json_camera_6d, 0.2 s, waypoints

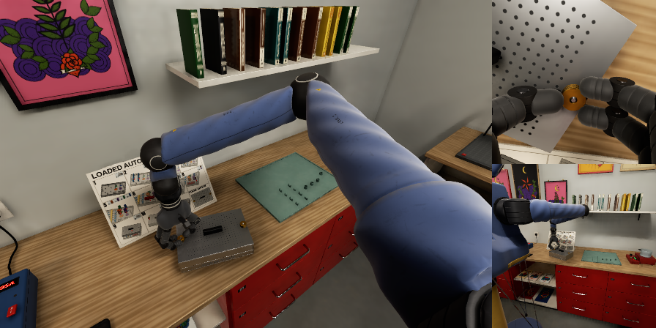R -232 267 802, -1 81 59, -74 39 -55, 13, tips 0 -21 158, 15 14 161, -15 15 161. Base. Camera 759, 0 -81 -59
{"arm": {"position": [-0.232, 0.267, 0.802], "rotation": [0.677, 0.436, -0.592, -0.736, 0.394, -0.551], "gripper": 0.013, "thumb": [0.000, -0.021, 0.158], "index": [0.015, 0.014, 0.161], "middle": [-0.015, 0.015, 0.161]}, "base": [0.000, 0.000, 0.000]}

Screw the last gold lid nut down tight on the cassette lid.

{"arm": {"position": [-0.231, 0.268, 0.803], "rotation": [-0.065, 0.585, -0.808, -0.998, -0.038, 0.053], "gripper": 0.000, "thumb": [0.000, -0.017, 0.157], "index": [0.015, 0.010, 0.158], "middle": [-0.015, 0.009, 0.157]}, "base": [0.000, 0.000, 0.000]}
